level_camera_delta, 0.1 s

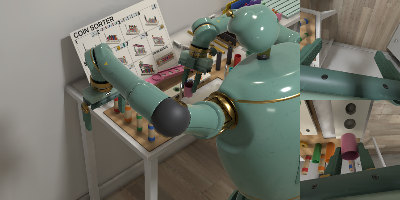R 133 1117 1397, -23 91 -35, 82 0 -57, 33. L -137 992 1100, 0 100 0, -77 0 -64, 110. Base. Camera 1241, 0 64 76, 100 0 0

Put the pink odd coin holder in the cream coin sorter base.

R499502489500497500497 L500500500 B500500500
